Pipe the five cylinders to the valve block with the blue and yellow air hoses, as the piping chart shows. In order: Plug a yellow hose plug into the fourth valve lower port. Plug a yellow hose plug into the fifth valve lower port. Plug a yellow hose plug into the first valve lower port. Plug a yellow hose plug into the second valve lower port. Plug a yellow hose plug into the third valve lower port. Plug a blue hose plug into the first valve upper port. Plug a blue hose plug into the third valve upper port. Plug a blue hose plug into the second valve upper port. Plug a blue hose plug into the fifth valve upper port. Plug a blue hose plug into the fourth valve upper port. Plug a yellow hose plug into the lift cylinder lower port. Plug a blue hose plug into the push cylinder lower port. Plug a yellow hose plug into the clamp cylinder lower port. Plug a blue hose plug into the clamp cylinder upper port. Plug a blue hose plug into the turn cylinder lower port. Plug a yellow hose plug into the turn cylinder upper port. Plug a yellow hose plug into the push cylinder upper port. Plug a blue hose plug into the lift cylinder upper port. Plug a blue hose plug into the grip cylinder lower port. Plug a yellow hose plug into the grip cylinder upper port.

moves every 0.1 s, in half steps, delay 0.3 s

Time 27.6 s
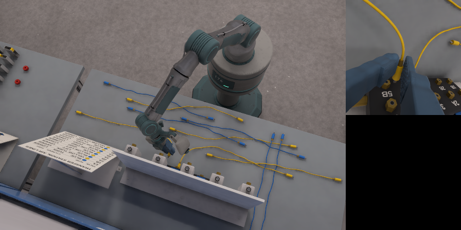C568 R483849342536591478588460475010e517749421

hold
hold
hold
R500498494
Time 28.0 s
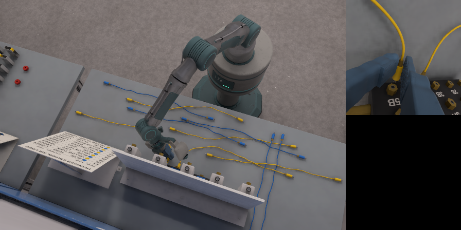C568 R482853339535591477588460474010e516752419

R497496489
R496496484
R496496486500500500500
R497496487
R495496488
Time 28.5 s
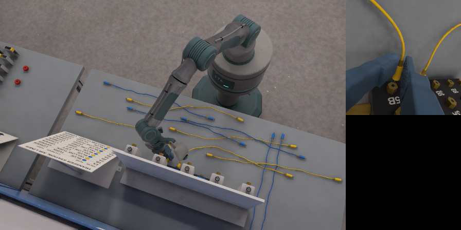C568 R482853338535591478588460474010e515754418

R496496486
R494496484
R496496484
R497498489
